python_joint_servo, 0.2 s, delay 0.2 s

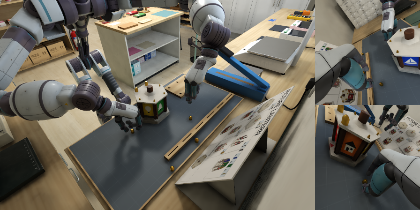R joints 74 56 -55 110 71 -56 -6, 694 -193 39, 2 2 -100, 63 77 3, 16, tips 22 33 153, 23 84 155, 9 54 93. L joints 120 34 -101 78 120 -50 -44, 839 46 151, 0 -3 -100, -23 97 -3, 16, tips 22 -32 154, 23 -83 155, 8 -54 93. Torso joints 426. Base. Camera 1161 -437 610, -57 49 -66, 70 71 -7
right.servo_j([1.300, 0.979, -0.965, 1.912, 1.245, -0.970, -0.113])
right.gripper.move(0.016)
right.move_thumb(0.022, 0.033, 0.153)
right.move_index(0.023, 0.084, 0.155)
right.move_middle(0.009, 0.054, 0.093)
left.servo_j([2.098, 0.586, -1.755, 1.359, 2.093, -0.879, -0.770])
left.gripper.move(0.016)
left.move_thumb(0.022, -0.032, 0.154)
left.move_index(0.023, -0.083, 0.155)
left.move_middle(0.008, -0.054, 0.093)
torso.move(0.426)
base.move(0.000, 0.000, 0.000)

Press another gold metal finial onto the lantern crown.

right.servo_j([1.299, 0.979, -0.965, 1.912, 1.245, -0.970, -0.112])
left.servo_j([2.049, 0.582, -1.812, 1.366, 2.048, -0.757, -0.713])
left.move_index(0.022, -0.083, 0.155)
